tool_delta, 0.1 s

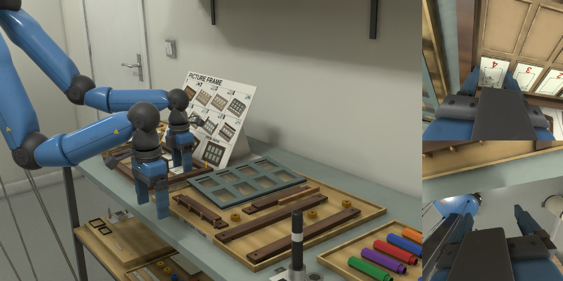R -170 529 1116, 0 100 0, 56 0 -83, 94. L -125 593 1530, 0 100 0, -55 1 84, 55. Base. Camera 1470, -2 31 95, 100 5 0

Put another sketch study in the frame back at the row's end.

R500500500 L500500500500500500515 B500500500
